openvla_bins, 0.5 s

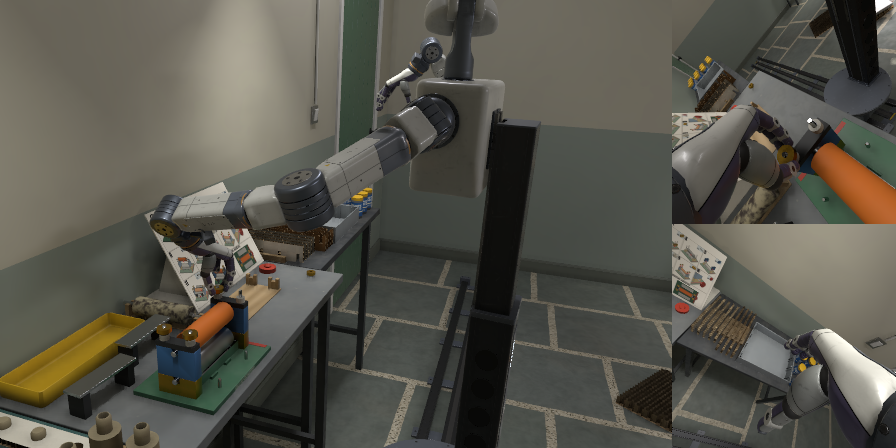R 202 -394 1881, -4 95 30, -91 -15 38, 96, tips 15 -12 123, 21 106 124, 4 106 125, -13 107 122, -28 104 102. L -277 150 1298, -3 95 31, -64 22 -73, 20, tips 17 -28 124, 22 -62 125, 7 -63 125, -10 -43 56, -22 -41 51. Base. Camera 701, 4 -95 -30

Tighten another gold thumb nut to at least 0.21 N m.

128 128 128 128 128 128 255 128 128 128 128 128 128 128 128 128 128 128 128 128 128 128 128 129 128 126 151 136 12 127 127 128 128 128 128 128 128 128 128 128 128 128 128 128 128 128 128
